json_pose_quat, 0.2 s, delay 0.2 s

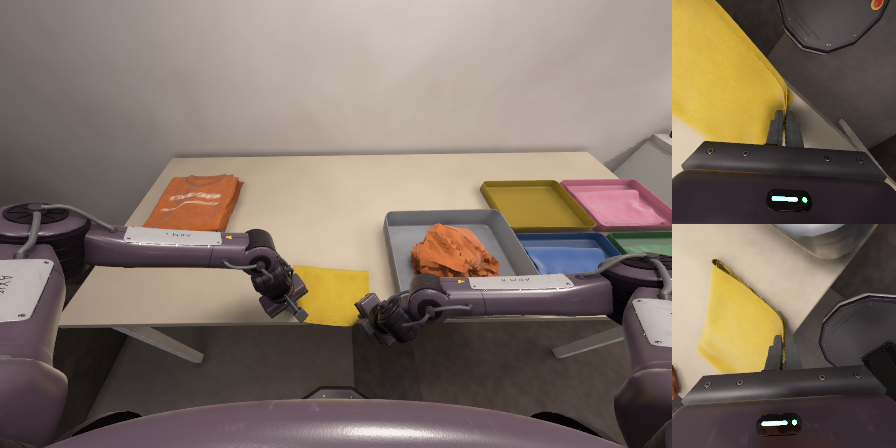R 357 -84 24, 32 24 -91, -73 -55 -41, 4. L 387 116 19, 5 -7 -100, -60 79 -9, 4. Base. Head 0 50. Camera 131 -15 698, 64 1 -77, 0 -100 -1
{"right": {"position": [0.357, -0.084, 0.024], "rotation": [0.185, -0.876, 0.435, -0.093], "gripper": 0.004}, "left": {"position": [0.387, 0.116, 0.019], "rotation": [0.014, -0.319, 0.947, -0.042], "gripper": 0.004}, "base": [0.000, 0.000, 0.000], "head": [0.001, 0.874]}

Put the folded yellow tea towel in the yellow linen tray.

{"right": {"position": [0.356, -0.084, 0.024], "rotation": [0.185, -0.877, 0.434, -0.094], "gripper": 0.003}, "left": {"position": [0.387, 0.115, 0.021], "rotation": [0.016, -0.321, 0.946, -0.041], "gripper": 0.002}}
